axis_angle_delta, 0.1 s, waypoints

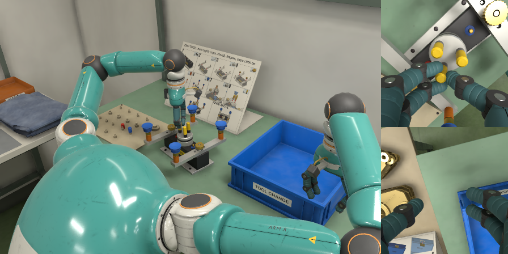R 368 -380 183, 0 0 -100, 15 99 0, 51, tips 0 -34 145, 12 34 147, -12 34 147. L 444 190 135, 3 2 -100, -79 -61 -4, 0, tips 0 9 144, 12 -10 146, -12 -3 145. Camera -286 -602 774, 60 61 -52, 69 -72 -4

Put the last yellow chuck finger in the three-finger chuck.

right position: 0.0 0.1 0.0; thumb: 0.0 0.0 0.0; index: 0.0 0.0 0.0; middle: 0.0 0.0 0.0
left position: 0.0 0.1 -0.8; rotation: 0.60 -0.74 0.30 0.8; thumb: 0.0 -0.9 -0.4; index: 0.0 0.9 -0.3; middle: 0.0 0.4 -0.2
